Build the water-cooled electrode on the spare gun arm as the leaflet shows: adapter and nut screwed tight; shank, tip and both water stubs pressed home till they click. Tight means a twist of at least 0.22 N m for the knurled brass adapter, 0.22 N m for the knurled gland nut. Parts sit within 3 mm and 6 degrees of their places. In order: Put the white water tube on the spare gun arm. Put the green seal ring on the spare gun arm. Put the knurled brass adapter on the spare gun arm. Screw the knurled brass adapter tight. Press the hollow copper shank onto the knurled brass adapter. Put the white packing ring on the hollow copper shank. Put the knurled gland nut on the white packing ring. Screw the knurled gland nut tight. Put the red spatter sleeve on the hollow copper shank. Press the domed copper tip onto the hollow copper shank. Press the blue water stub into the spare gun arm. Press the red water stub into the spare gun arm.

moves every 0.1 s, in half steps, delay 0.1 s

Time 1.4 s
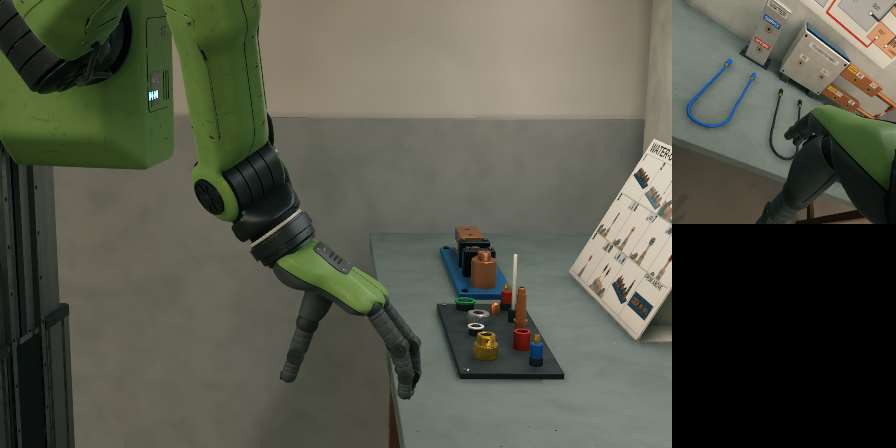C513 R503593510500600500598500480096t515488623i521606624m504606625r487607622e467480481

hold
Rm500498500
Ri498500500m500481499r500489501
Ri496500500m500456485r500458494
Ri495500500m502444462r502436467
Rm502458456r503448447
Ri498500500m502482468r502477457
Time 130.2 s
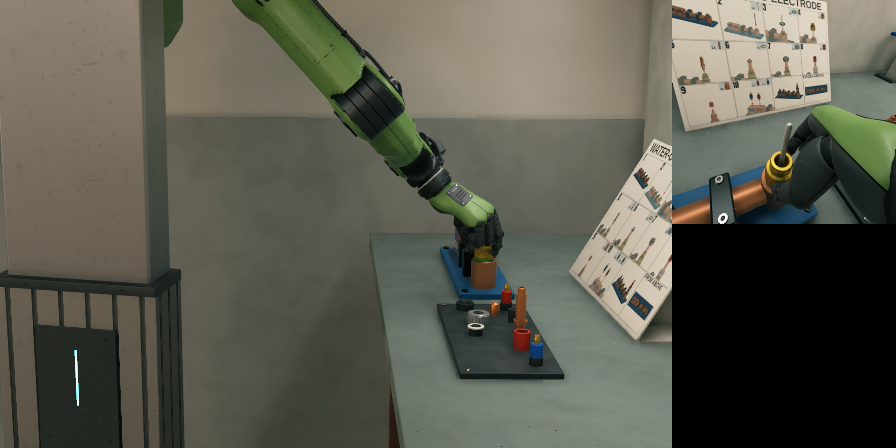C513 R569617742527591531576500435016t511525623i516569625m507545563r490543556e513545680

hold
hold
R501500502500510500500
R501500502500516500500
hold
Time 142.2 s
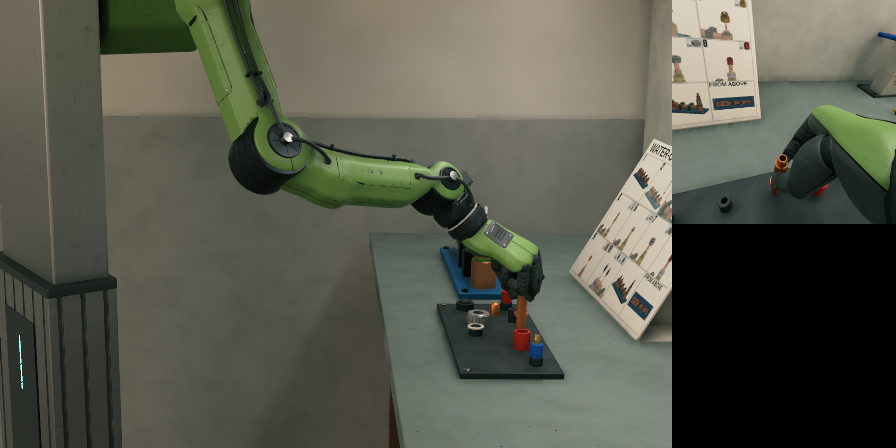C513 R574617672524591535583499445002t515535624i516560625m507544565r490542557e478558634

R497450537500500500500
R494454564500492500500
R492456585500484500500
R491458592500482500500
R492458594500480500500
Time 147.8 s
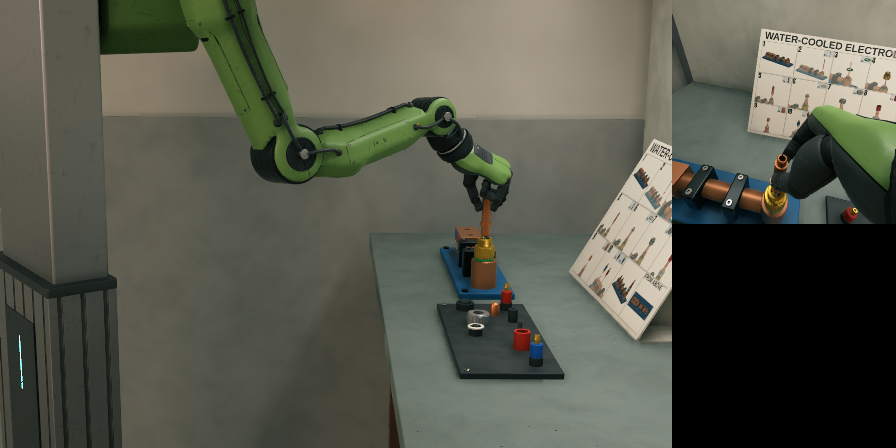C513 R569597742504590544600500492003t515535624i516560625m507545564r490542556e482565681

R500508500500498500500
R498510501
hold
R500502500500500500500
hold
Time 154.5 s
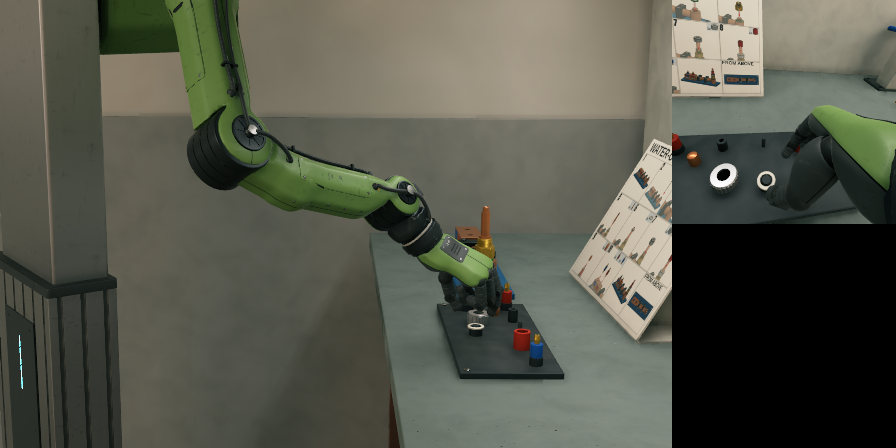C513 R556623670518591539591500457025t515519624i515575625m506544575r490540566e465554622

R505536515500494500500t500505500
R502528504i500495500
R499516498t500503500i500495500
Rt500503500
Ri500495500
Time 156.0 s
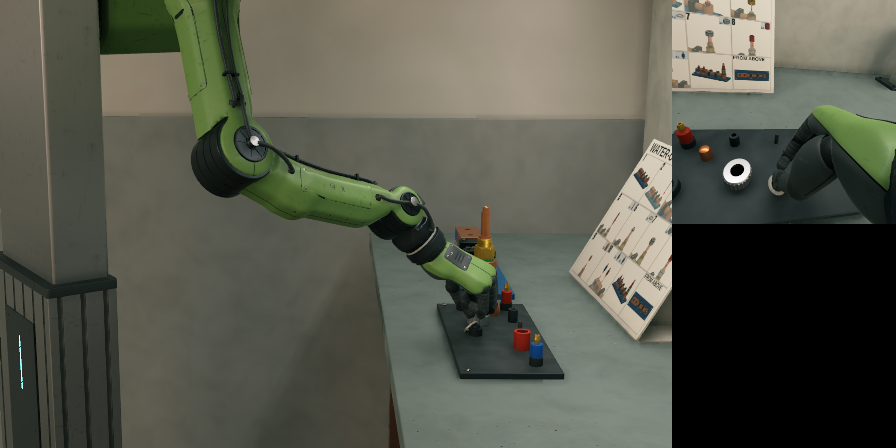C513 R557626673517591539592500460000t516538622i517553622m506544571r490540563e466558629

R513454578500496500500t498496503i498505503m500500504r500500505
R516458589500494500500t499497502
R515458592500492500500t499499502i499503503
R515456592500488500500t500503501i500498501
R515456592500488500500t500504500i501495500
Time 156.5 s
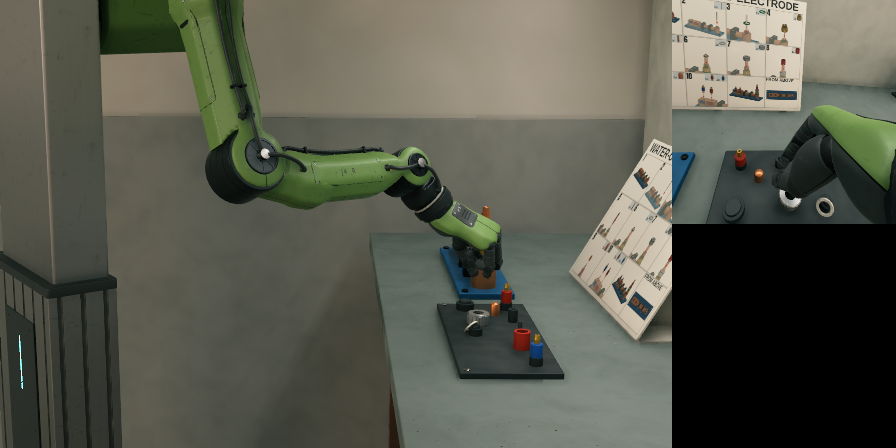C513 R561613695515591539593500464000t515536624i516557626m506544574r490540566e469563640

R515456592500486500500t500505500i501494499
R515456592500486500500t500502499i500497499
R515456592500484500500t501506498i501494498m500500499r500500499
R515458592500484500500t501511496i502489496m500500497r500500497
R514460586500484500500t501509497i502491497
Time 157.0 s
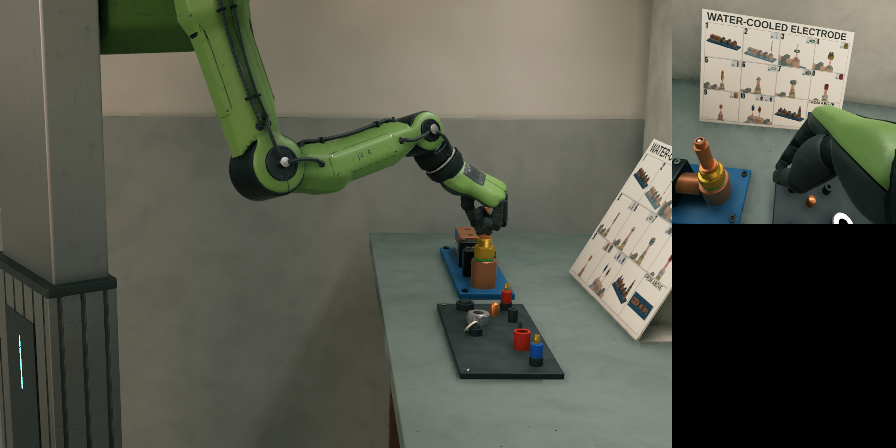C513 R566601719510591541597500477000t515541624i517552625m506544574r490540566e476567660

R515464577500486500500t500503499i500497499m500500497r500500497
R510470561500488500500t500503499m500500497r500500497
R507478545500492500500t500503499m500500497r500500497
R503488525502496499500r500501498
hold
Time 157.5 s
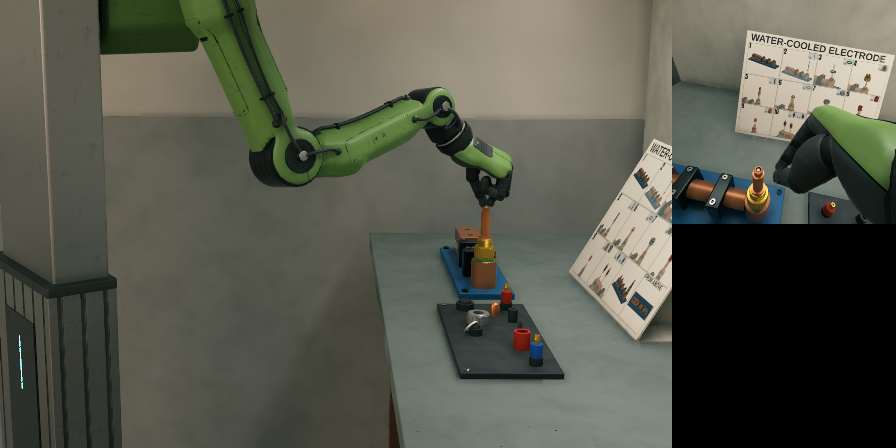C513 R569593736505591542599500488000t515541624i517552625m506544569r490540561e482565676

hold
R500500500500500500500t500503499
R498502496499498498500i500497499
R494510481493494494500t500498500i500503500m500500501r500500501
R487522457488488488500t500489501i499512501m500500504r500499504
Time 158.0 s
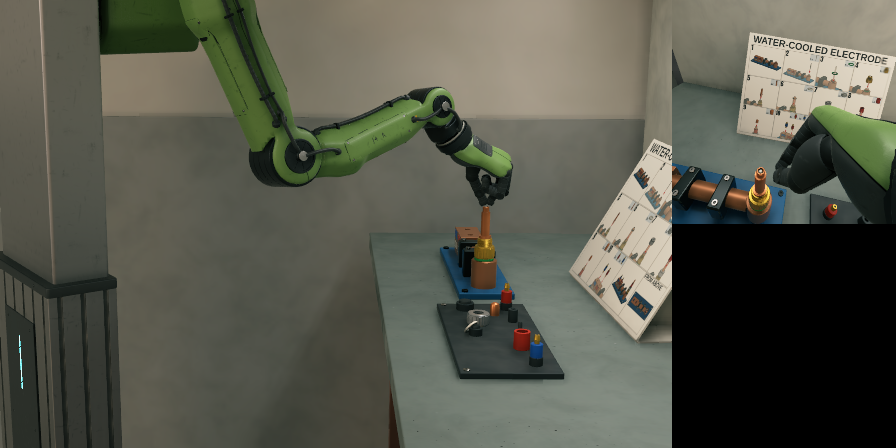C513 R569593736506591541599499489000t515540624i517552625m506544568r490541560e482565677

R483530438482482480500t500483500i499518500m500500506r500499505
R478536427477478478500t500485500m500499504
R476538423472474477500i499509500m500500502r500500502
R476540423470472476500m500500501r500500501
R476540423469470479500
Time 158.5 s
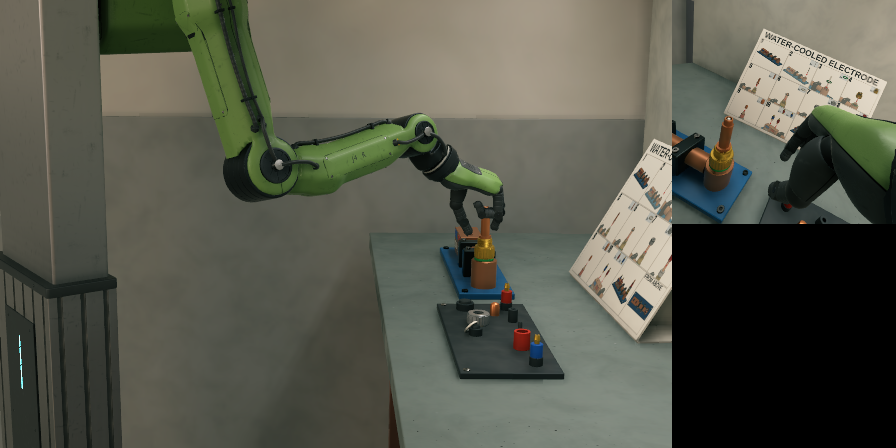C513 R564601719515595526598483508017t515524624i516570625m506543574r490540565e473567661

R477540425465470481500
R480540426464470483500
R478540427463470486500
R479540428462470489500
R480538430463472490500
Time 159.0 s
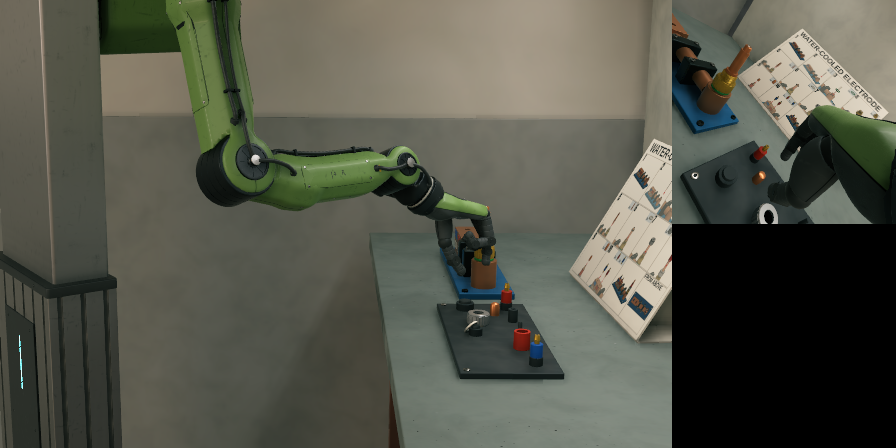C513 R557613696528596497586476545019t515523624i515571626m506544574r490540566e466565642

R480536432462474493500
R482534436464474494500
R485530447470480496500
R487522462478486499500
R494512481488492499500
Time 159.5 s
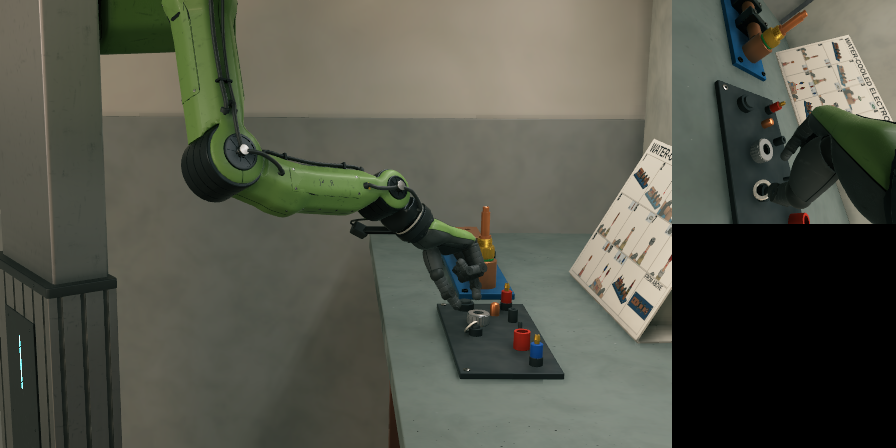C513 R553621680536590477573488568019t515523624i515571626m506544574r490540566e462561632

R498504495
R500500500
hold
R500502500
R504512498
R506524495
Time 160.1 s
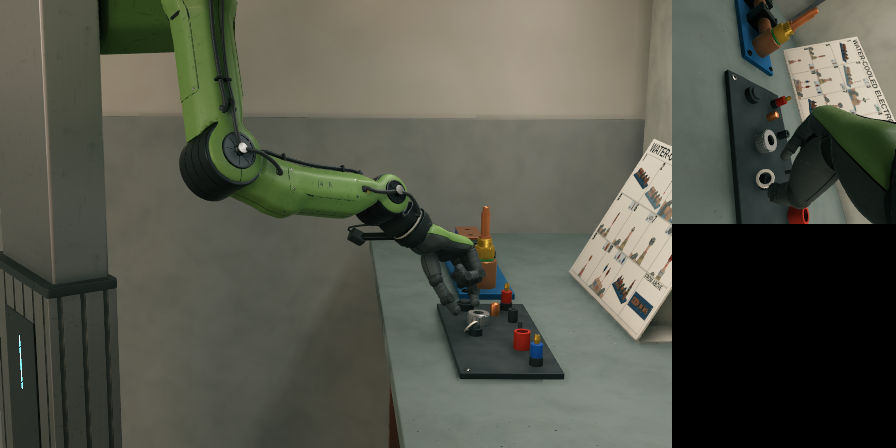C513 R552623677538589473570491571019t515523624i515571626m506544574r490540566e461560631

R508528494
R508526494
R506520495
R503514497502500499500
R501510497
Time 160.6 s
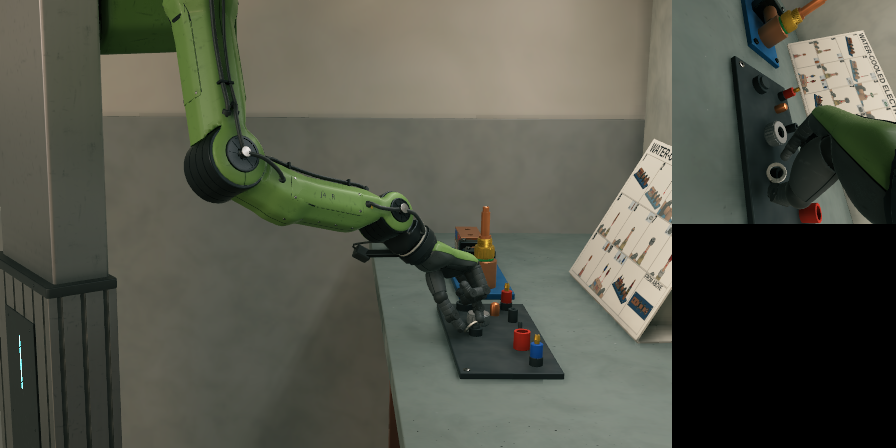C513 R554630675538589473570491571019t515523624i515571626m506544574r490540566e463561634

R502506499
R502504499
hold
hold
Rt500504501i500495500
Ri500494500
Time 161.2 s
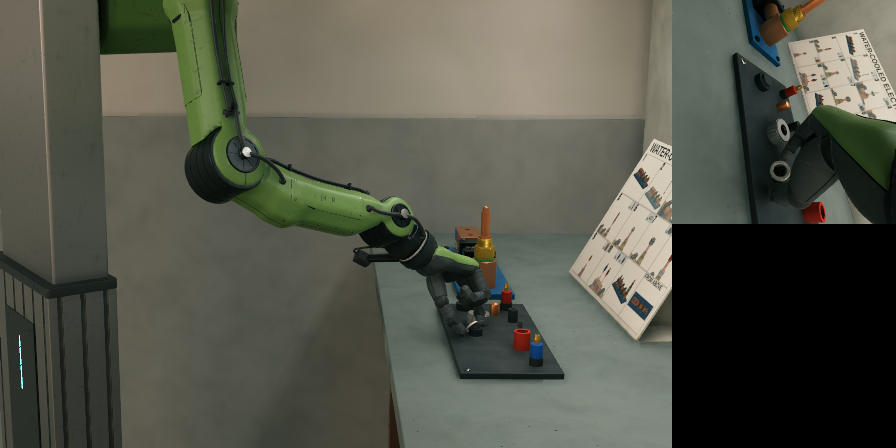C513 R555631675538589474570491570019t515523624i515571626m506544574r490540566e463562634

Rt500505500i500494500
Rt501506500i500494500
Rt501506500i501494500
Rt501503499i500496499
Rt501507498i501492497m500500498r500500498
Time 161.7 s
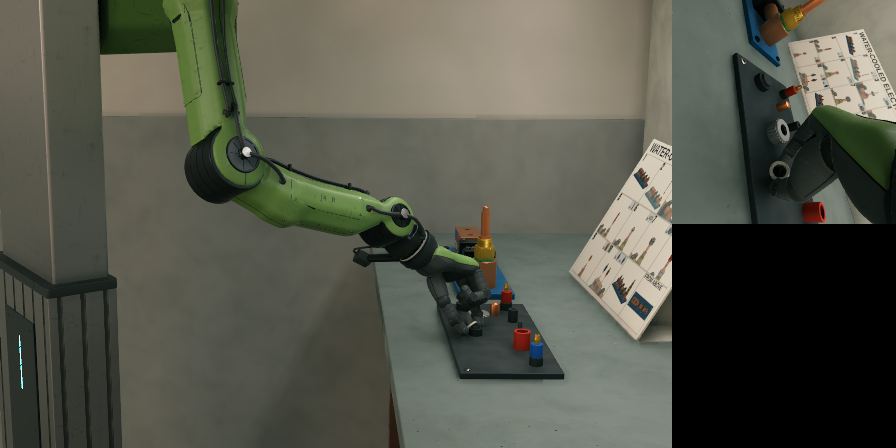C513 R555631675538589474570491570011t514527625i515564627m506544574r490540566e463562634

Rt501508498i501491497m500500497r500500497
Rt501510498i501491498
R498498501t500504499i501494499m500500497r500500497
R496494502t500501499i500497499m500500497r500500497
R495490502m500500497
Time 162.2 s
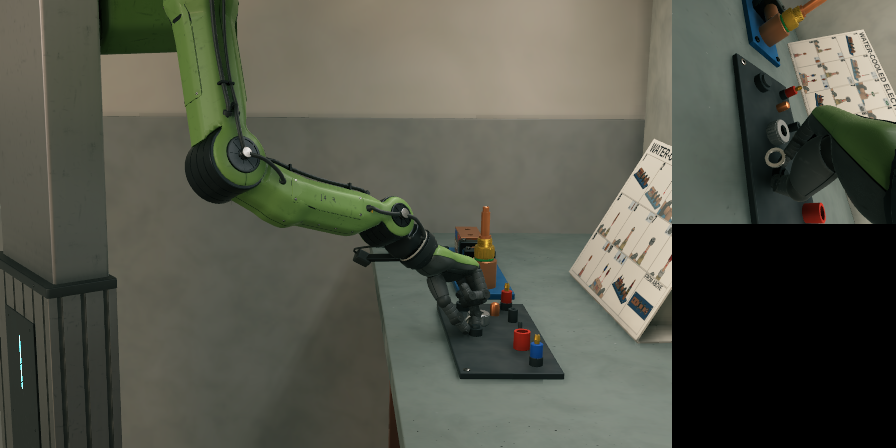C513 R555631675538589474570491571003t515533624i516560625m506544571r490540562e463562634

R493486503498498501500t500501500i501496499m500500497r500501498
R492482506i500498500m500500499r500501500
R493478508
R493480508t500502501i500500501m500500506r500499506
R493482508i500499501
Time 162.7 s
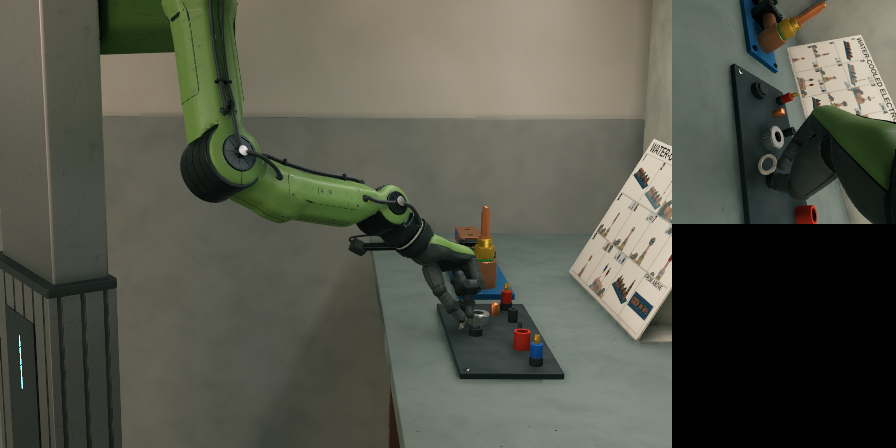C513 R553626676538589474570491571000t515534623i516556624m507544568r490541561e462561632

Rt500503501i500498501
R498496501t499504500i500497500
Rt500505500i501495500
Rt500505500
Rt500504500
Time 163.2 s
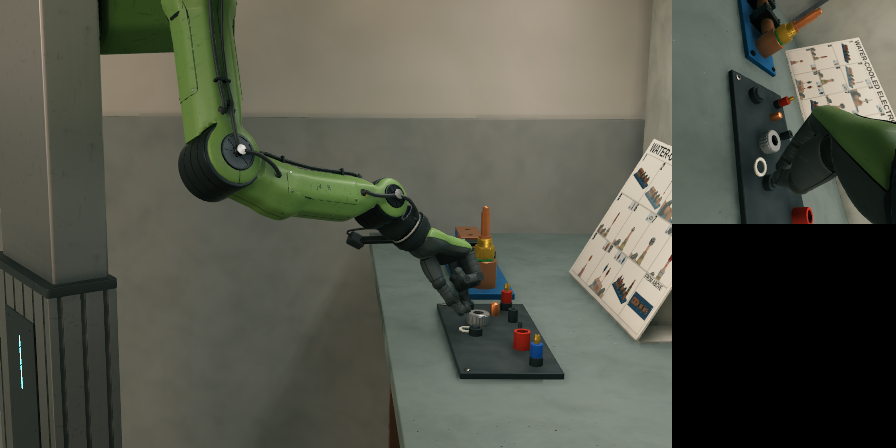C513 R552625677538589474570491571000t515539624i517553626m507544574r490540566e461560631

Rt500501500i500499500
Rt500493501i499510502
Rt499476503i497527503
Rt500464502i498541501
Rt501462499i499541497
Rt501471496i501526496
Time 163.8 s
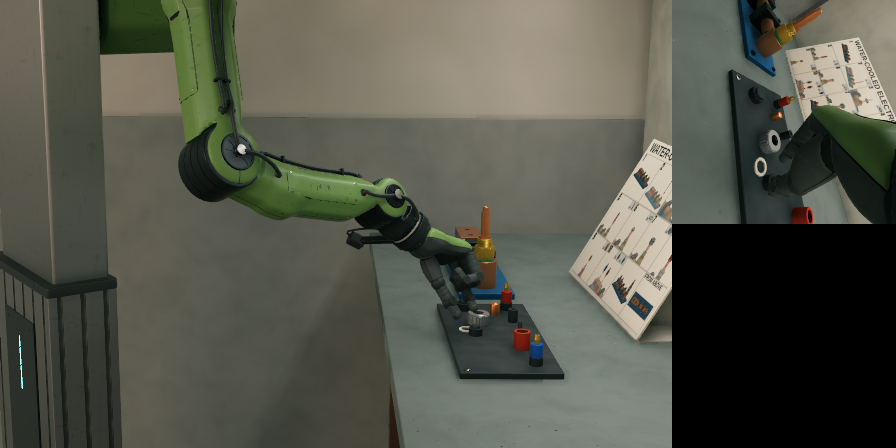C513 R552625677538589474570491571026t514519628i515576629m507544574r490540566e461560631

Rt500481496i500516496
hold
Ri500504499
hold
R500498500504504500500
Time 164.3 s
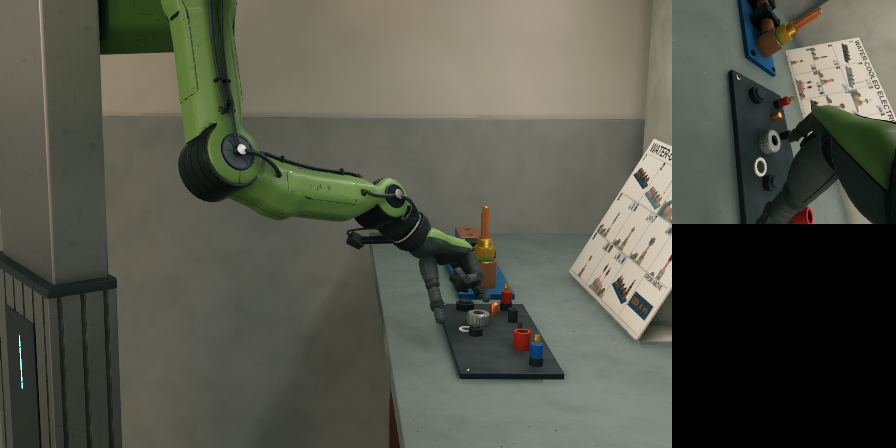C513 R552625677538589474570491571071t515489623i515605624m507544574r490540566e461560631

R501490497521514502500
R501484493535522504500
R500482489540526506500
R500484485539528509500t500510502i500489502
R500484485538530511500t500516501i500483500
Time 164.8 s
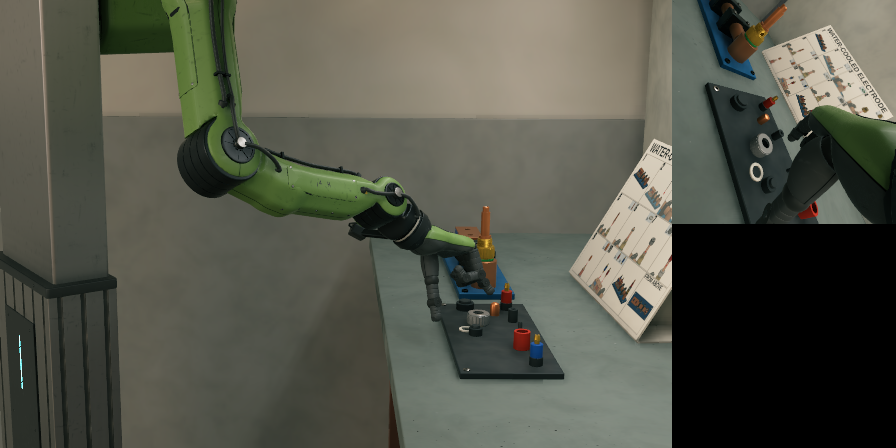C513 R552622676533594488579479557072t515488623i515606624m507544574r490540566e461557626

R499488483536530512500t500515499i500484497
R501490482534532513500t500510494i500488489
R500490480533532516500t500509489i501488484
R501490482532534517500t501511484i501489487
R499492483530536517500t501511487i501491493
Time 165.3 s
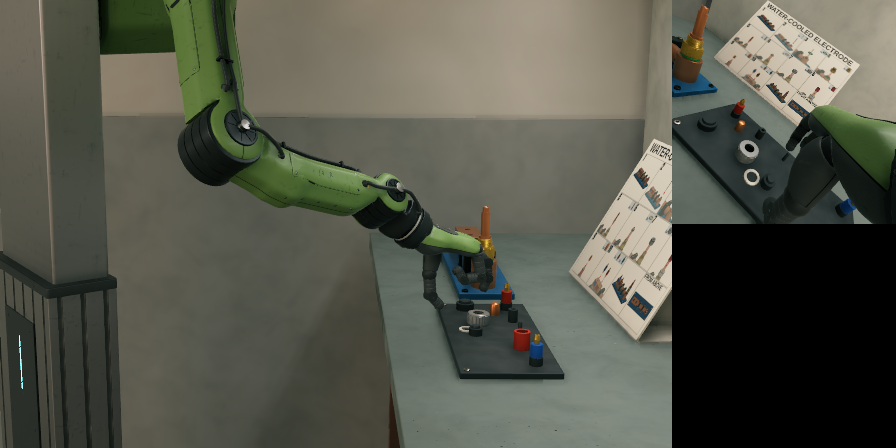C513 R551619673522597513594476524040t515508619i515581615m507544574r490540566e463551618

R500492485527538516500i500498498
R500492485524538515500i500497500
R498492486524540515500i500499500
R495492485523542516500t500503500i501496499m500500499r500500499
R494492483520542515500i500499500m500500501r500500501
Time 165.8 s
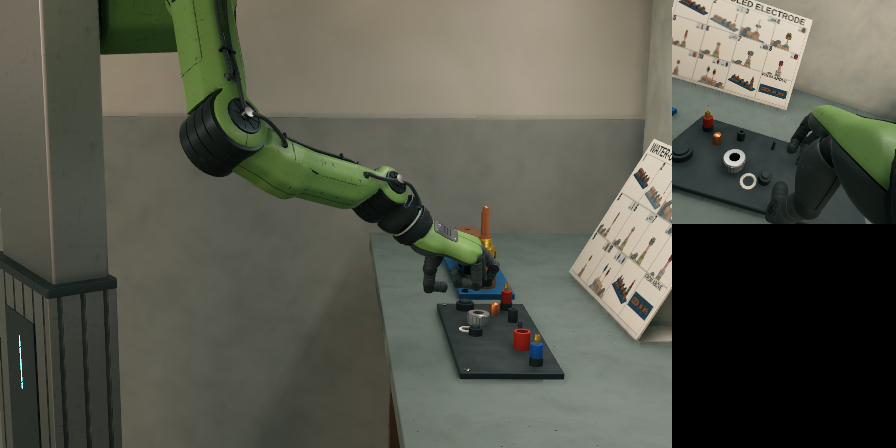C513 R550617669516594531598489484025t516519606i516573608m507544574r490540566e464548615

R493494485516536512500t500502500i500498499m500499500r500500499
R497498493510522507500t500499500i499501500r500500501
R499500498t501500500i500501500
hold
Rt500501500m500500501
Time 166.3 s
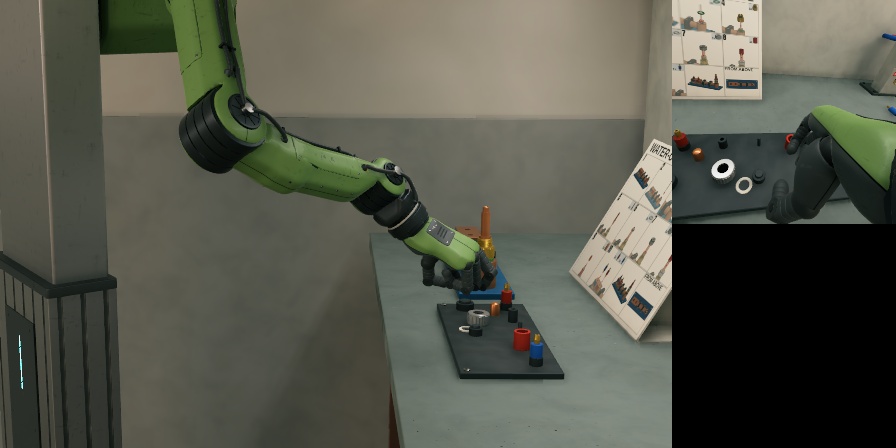C513 R549615666517591539591500459022t516521606i517571607m507543574r490540566e464547613

B500500502
B500500512
B500500530
B500500547
R500500504 B500500559
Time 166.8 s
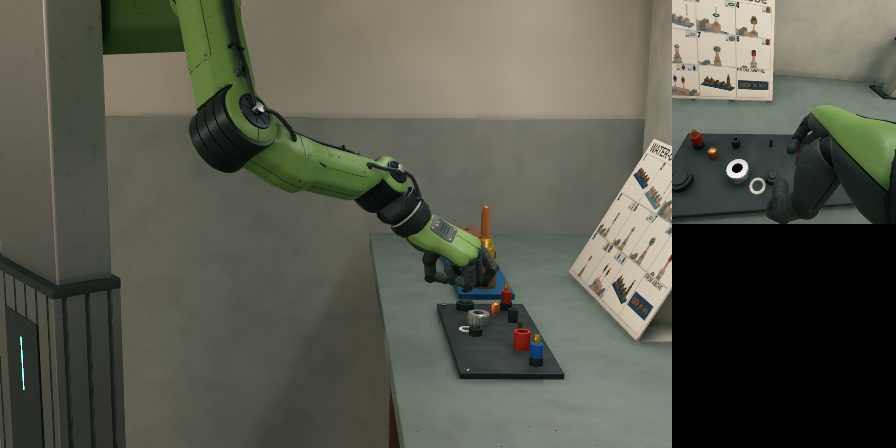C513 R550615671516591539593500463021t516521606i517572607m507543575r490540566e467547615

R501500506 B500500564
B500500564
B500500556
B500500544
R499500498 B500500527
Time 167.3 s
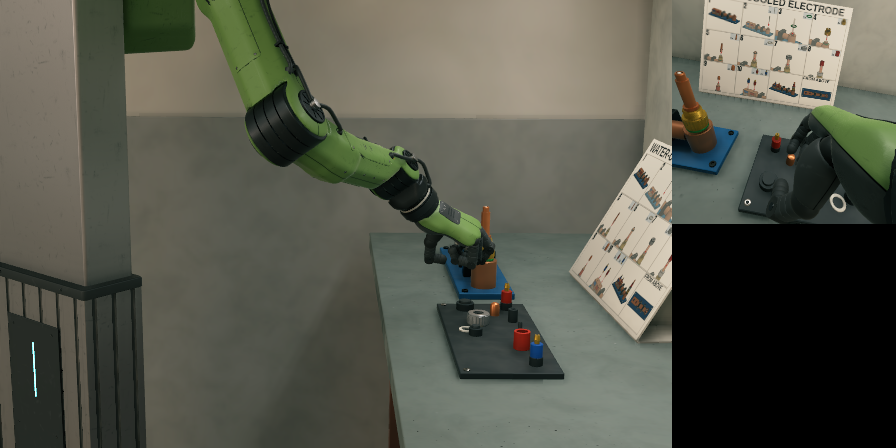C513 R552615706506591542599500486021t516521606i517572607m507543575r490540566e484547630

R500500496 B500500511
hold
hold
hold
hold
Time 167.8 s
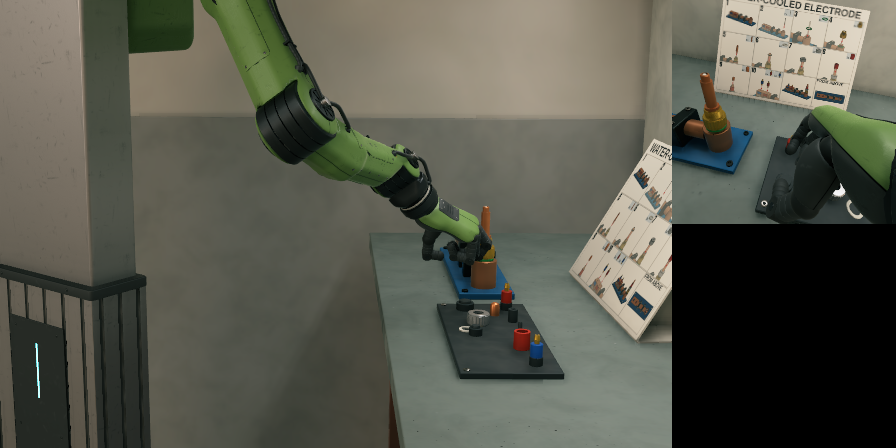C513 R552615710504591542599500490021t516521606i517572607m507543575r490540566e487547634

R501504473500496500500
R505508443500490500500
R509512422500480500500
R510512414500470500500
R511512416500466500500
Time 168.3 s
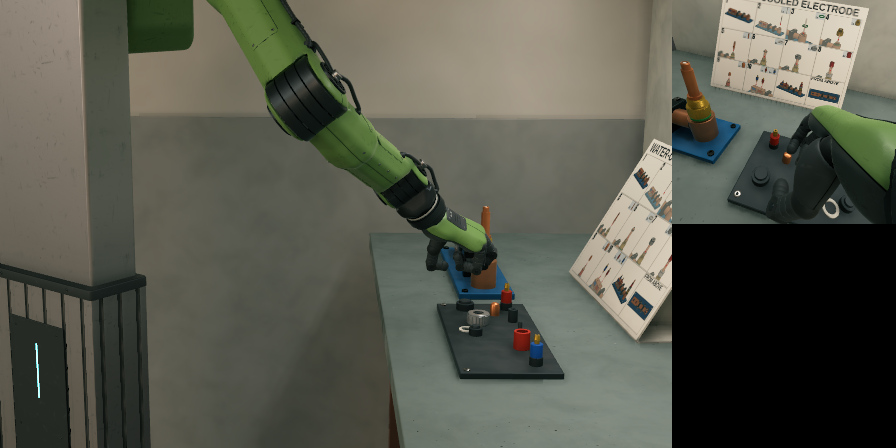C513 R553617697500591542600500500021t516521606i517572607m507543575r490540566e491538626

R510512419500464500500
R508512420500468500500
R508510420500474500500
R506508431500482500500
R503506448500490500500
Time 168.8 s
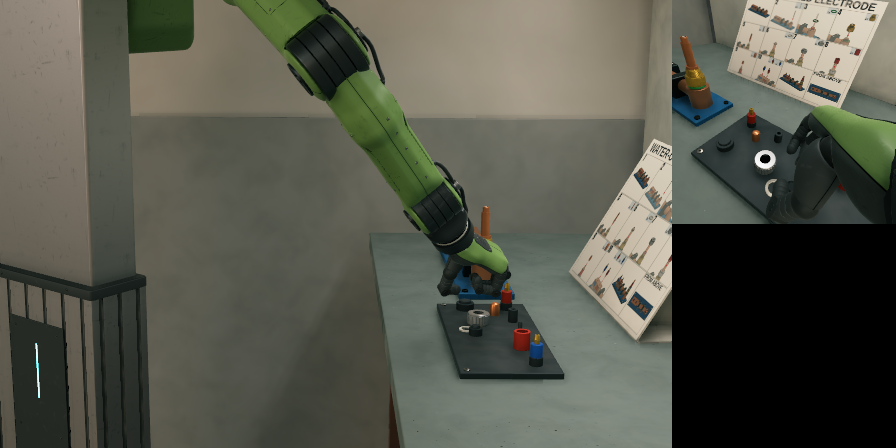C513 R555621675488591540596500529021t516521606i517572607m507543575r490540566e498524621

R501502473500496500500
hold
hold
hold
R500500500500500500500
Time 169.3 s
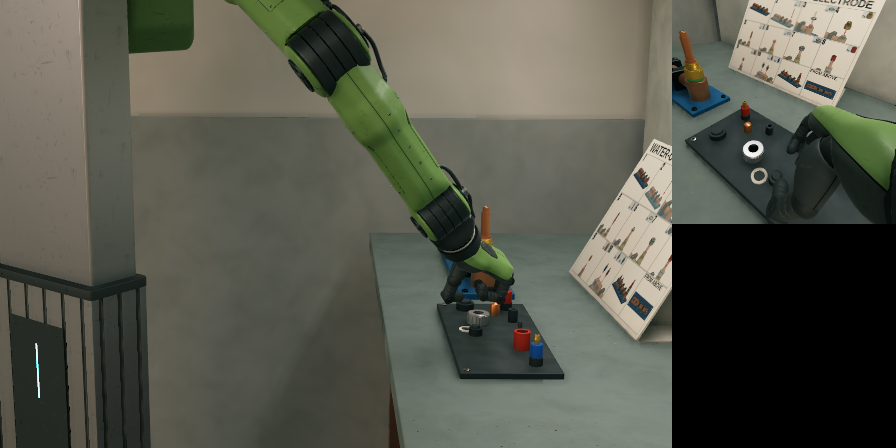C513 R555621670486591540595500532021t516521606i517572607m507543575r490540566e498522620

Rt504502501i500503502m500500501
Rt526515503i499518508m499499514r500499506
Rt545534497i501546505m497529545r499507531
R498500501t546552483i504557494m497581544r495547553
Rt524561469i510550482m499602515r493598529
Rt497553468i509523488m501578487r494591504
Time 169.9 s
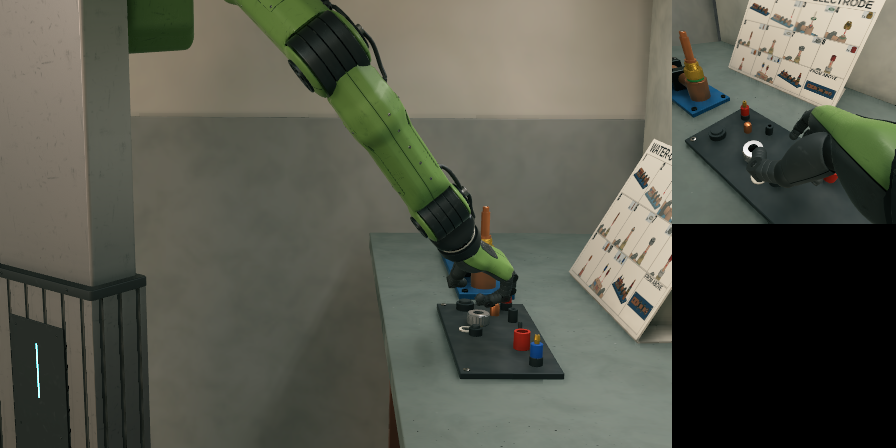C513 R555621670486591540595500532027t560551606i517615614m504570620r489547600e498522620

R500500500t487533478i506511491m501535482r495555482
Rt489513492i501500501m500508494
Rt497495505i494479517m499479513r500494504
Rt494479513i491446529m499429514r502454517
Rt484464514i492419522m501403481r506413496
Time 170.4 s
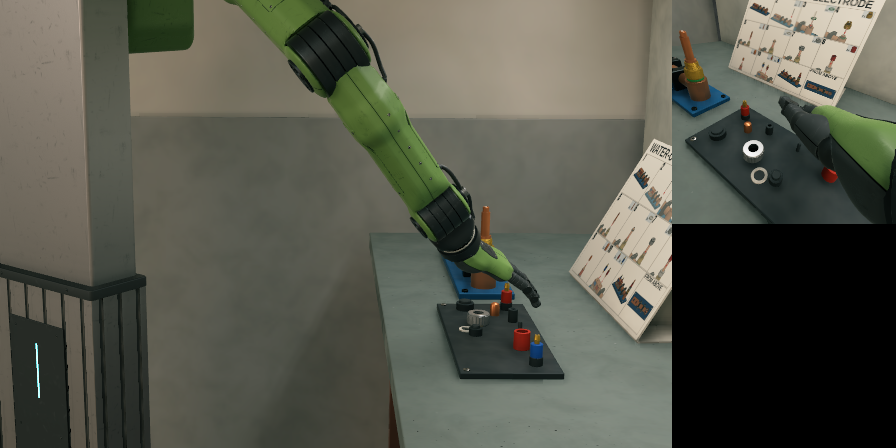C513 R555621670486591540595500532023t559602575i524637605m504643612r483637605e498522620

Rt471455504i497433509m503423452r507415460
Rt471462495r504449451
Rr502486468
Rt489488497i500493498m500499494
Rt496497497i500496499r500500494
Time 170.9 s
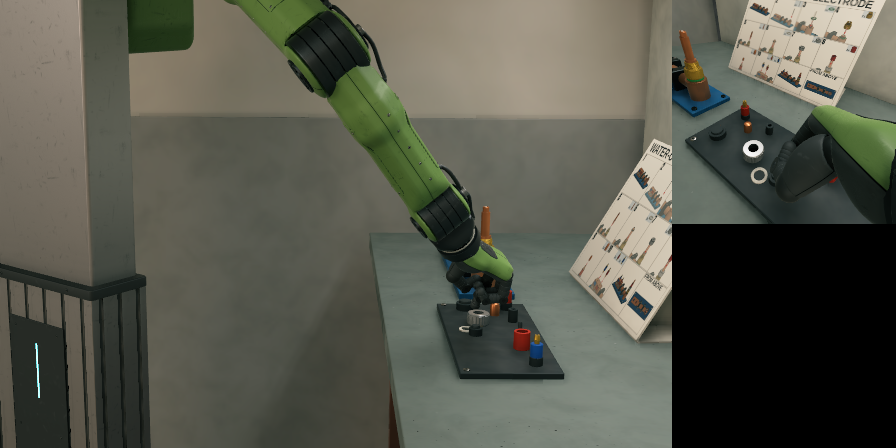C513 R555621670486591540595500532000t527548584i517554626m506544576r490540573e498523620

R499504507496504500500t498498499i500496499m500500499
R495510518490512498500t499499498r500501496
R492512526485518496500
R491512528485520496500t499500499
R491512528485522496500
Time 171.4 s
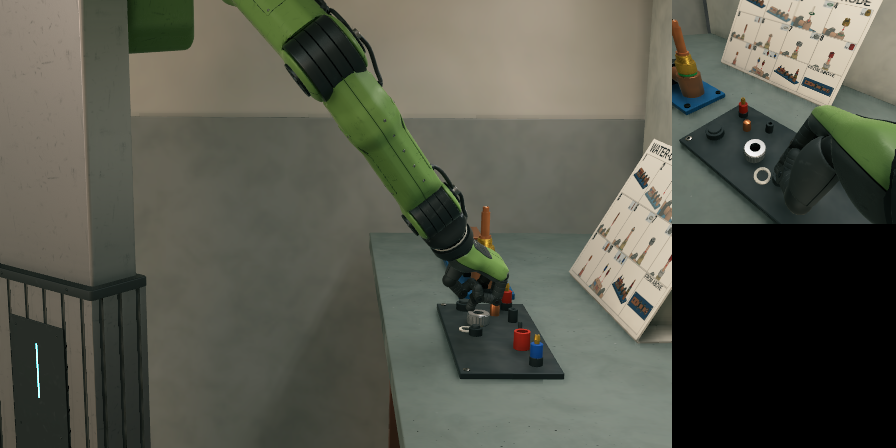C513 R554623673490593535597501524000t522544581i517548625m506543574r490540566e497524620

R492512526485522496500
R495514518490518498500
R497520508496512500500
R499522503500508500500
R500520500500506500500
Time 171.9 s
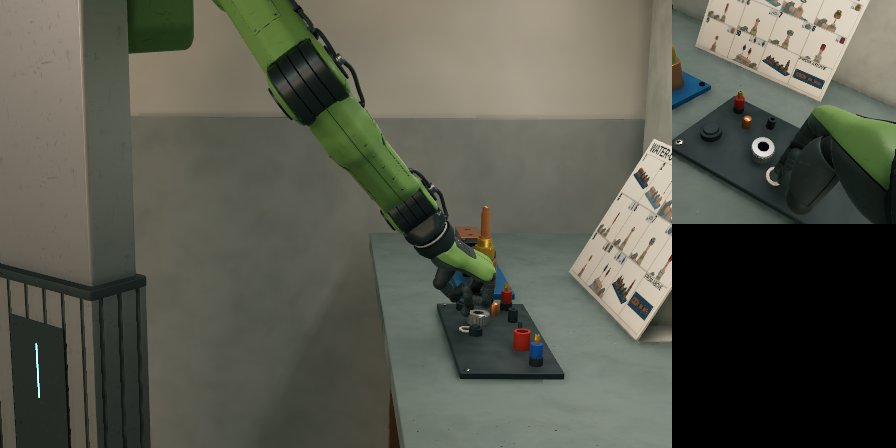C513 R553627678498597526600500507000t521544581i517548625m506543574r490540566e491533623

R501516502500504500500
R500514500
R501508502500502500500
hold
hold
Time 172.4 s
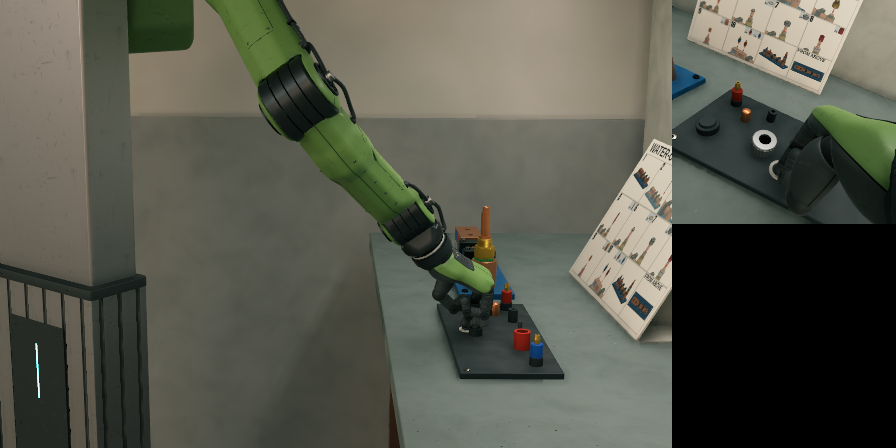C513 R553631678499596526600500504000t521544581i517548625m506543574r490540566e488538625

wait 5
R501500502500502500500
R504502500500504500500
R510502502500508500500
R514502502500512500500
R516500502500514500500
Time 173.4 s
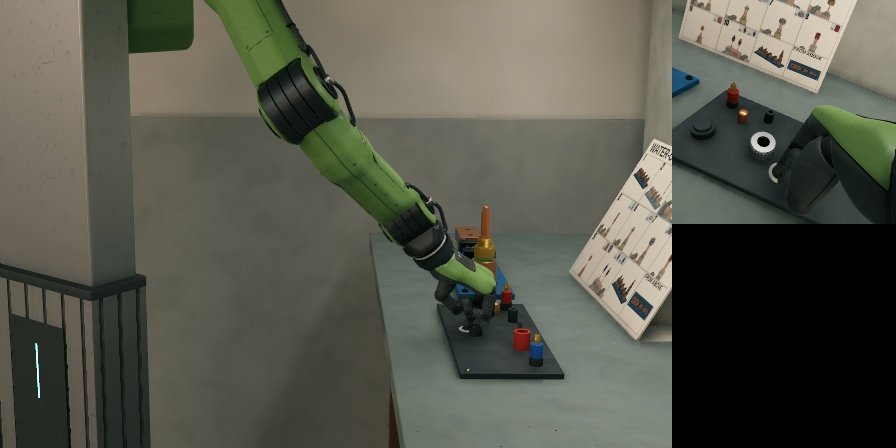C513 R554632678500597526600500500000t521544581i517548625m506543574r490540566e488539626

R518500501500516500500
R519500503500516500500
R519500503500516500500
R519498503500516500500
R518498501500516500500
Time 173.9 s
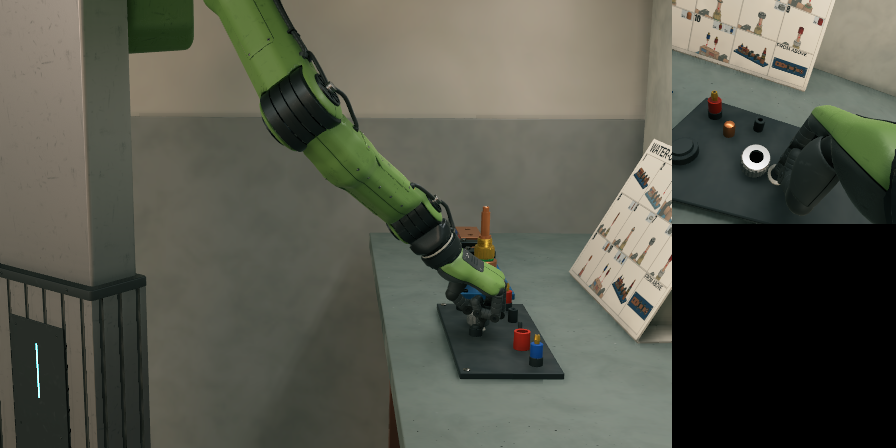C513 R559632679504596526599500484000t521544581i517548625m506543574r490540566e489542629

R518500501498516501500
R516500502498514501500
R509500500500508500500
R504498500
hold
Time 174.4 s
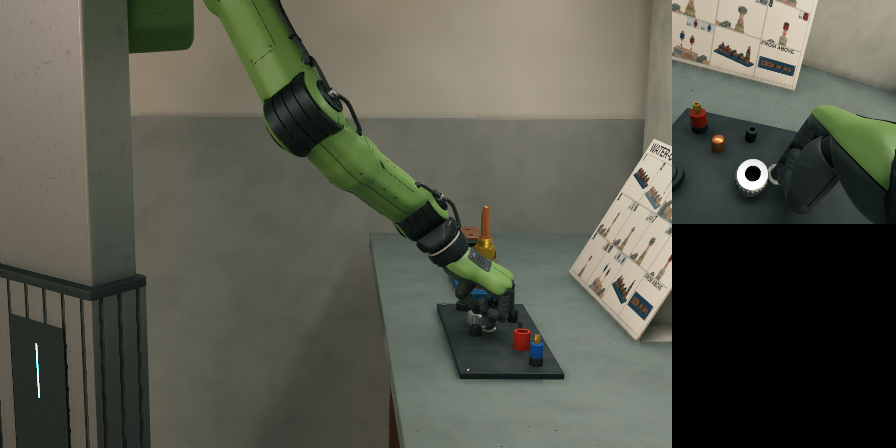C513 R563632679507597525596500473000t521544581i517548625m506543574r490540566e490544632

hold
R498496501
R498490501500498500500
R499476498505488498500
R501464493509476496500
R502464484510470498500
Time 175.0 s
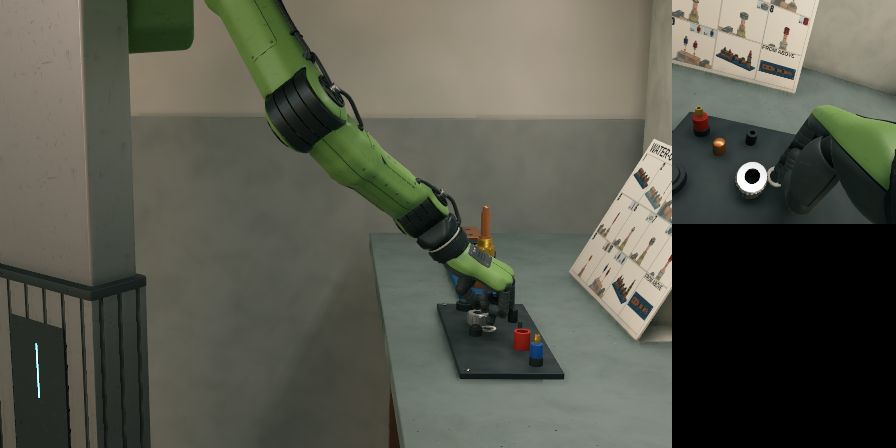C513 R563629679507596527597499477000t521544581i517548625m506543574r490540566e491541630

R502468479509466500500
R502472475507464501500
R501478473506466504500
R499486483505478502500
hold
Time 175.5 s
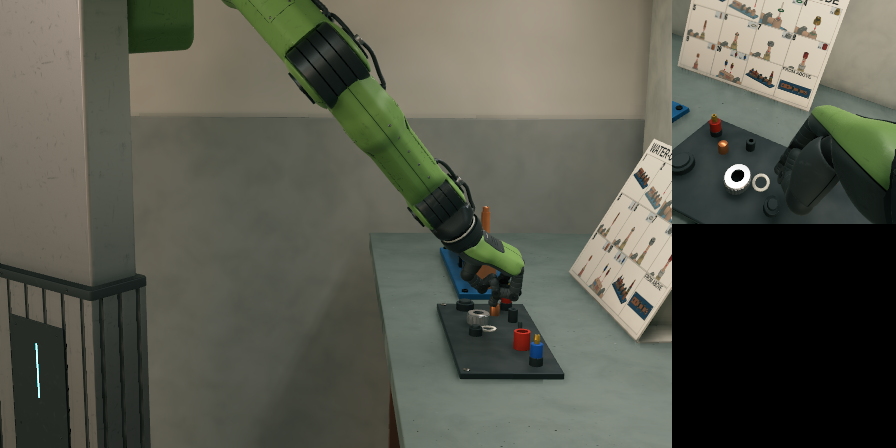C513 R563621674499594534600499504000t521544581i517548625m506543574r490540566e499525622

R500498500500500500500
hold
hold
Rt500500507i499508502
Rt498492528i498526504
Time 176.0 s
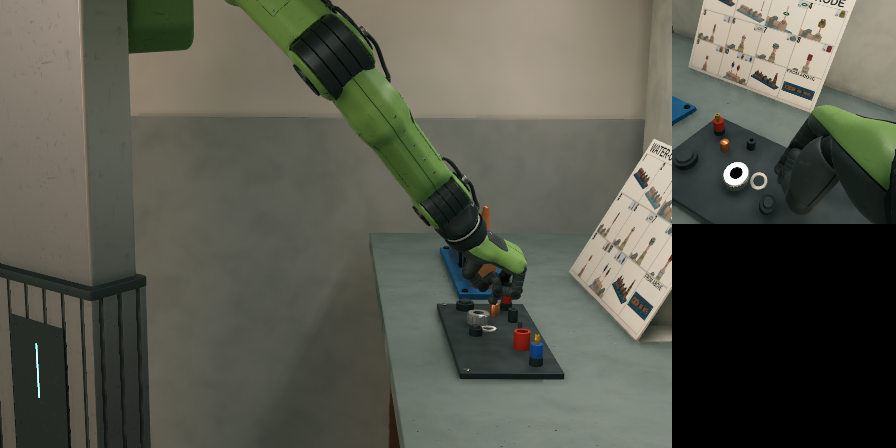C513 R563620673496593536599500511000t521544581i517548625m506543574r490540566e500524622

Rt496469542i498546502
Rt494447534i499545498
Rt496452516
Rt498475502i500516496
Rt500491498
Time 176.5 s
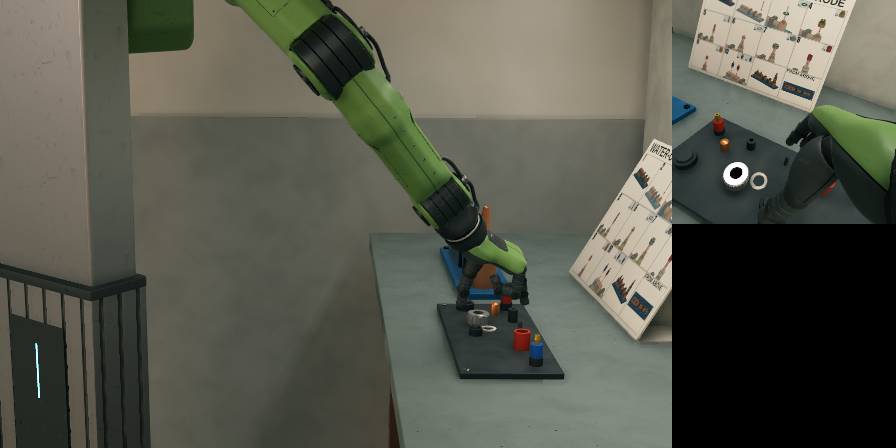C513 R563620673496593536599500511057t515498625i515599626m506543574r490540566e500524622

Rt500496499
Rt500496499
hold
Rt500508501i500496501
Rt500511502i500489502
Rt500512501i500488502
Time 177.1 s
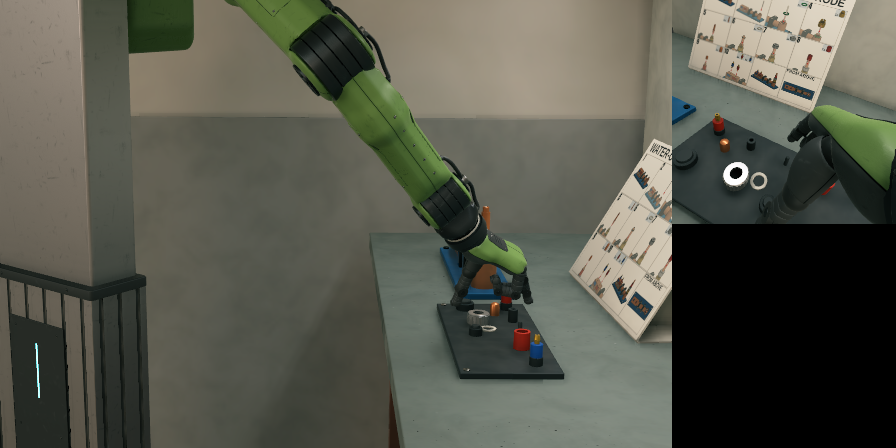C513 R563620673496593536599500510069t515490624i515605624m506543574r490540566e500524622

Rt500510498i500486496
Rt500510493i500489492
Rt500510487i501489485
Rt500510484i501490485
Rt501511488i501490490
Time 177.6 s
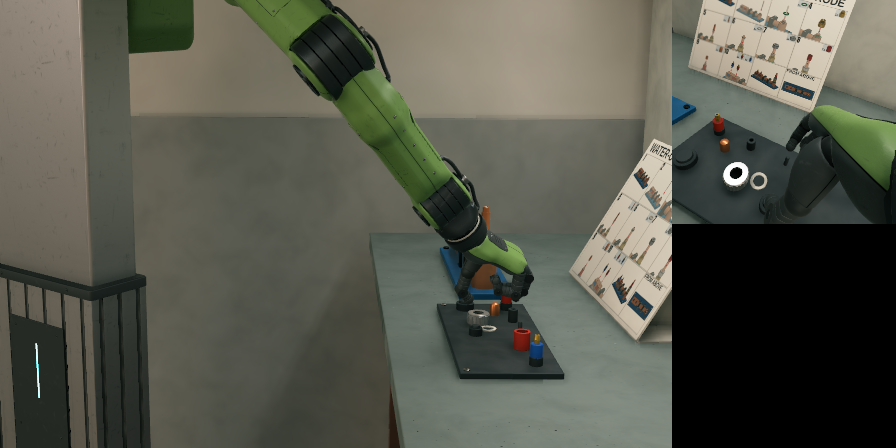C513 R563620673496593536599500510039t515509618i515583617m506543574r490540566e500524622

Rt499502497i499499499
Rt500505498i500497499m500500498r500500498
Rt500504499i500497500m500501500r500499500
Rt501503498i501496498m500500499r500499500
Rt501502499m500500501r500500501
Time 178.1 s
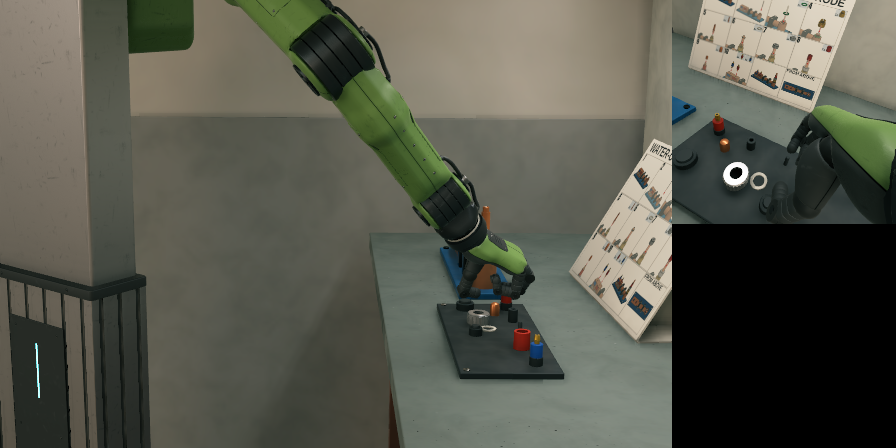C513 R563620673496593536599500510025t516519607i516574608m506544573r490540565e500524622

Ri500498499
Rt500503499i500496499m500500498r500501498
Rt500499500i500499500m500500501r500500501
Rt500500501i500502501m500500501r500500501
Rt500499500
hold
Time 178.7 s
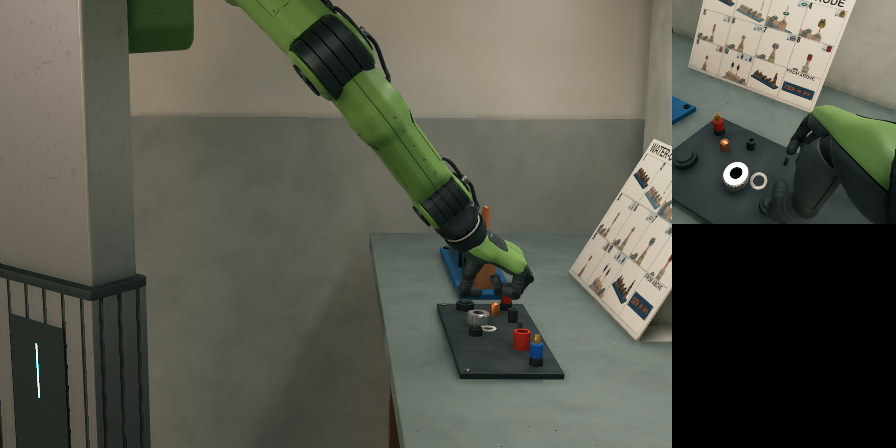C513 R563620673496593536599500510021t517521607i517572607m506544574r490540566e500524622

hold
R498510510504502498500
R497520517505508498500
R497526523504516498500
R499530527502522499500
R500536529500522500500
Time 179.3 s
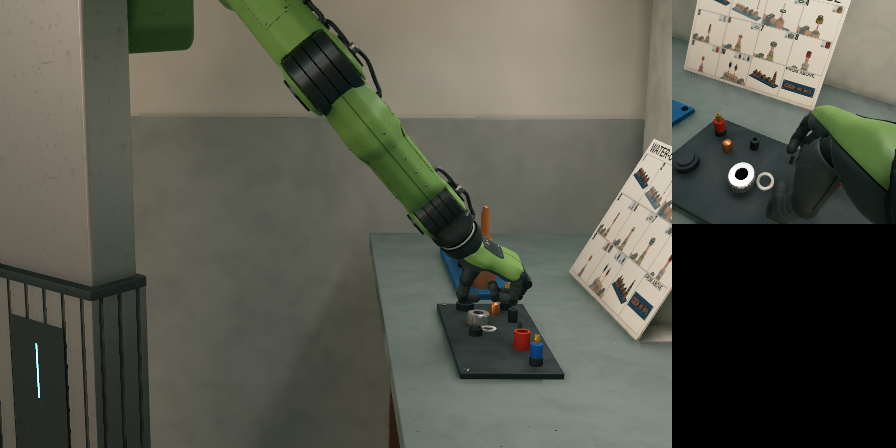C513 R563624676500592538600498504022t516521606i517573608m506544574r490540566e496530623

R500538524500518500500
R500536515500510500500
R501532506500506500500
R500526500
R500520500
